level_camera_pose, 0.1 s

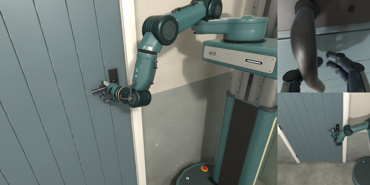R -181 291 666, -73 13 67, 7 99 -12, 4, tips 0 -8 119, 10 10 121, -10 10 121. Camera 1296, -3 43 90, 100 6 0
R455573417427513567507599488004t500500500i500500500m500500500

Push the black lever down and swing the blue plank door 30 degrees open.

R455576417428515568511599490000t500508497i500493498m500493498
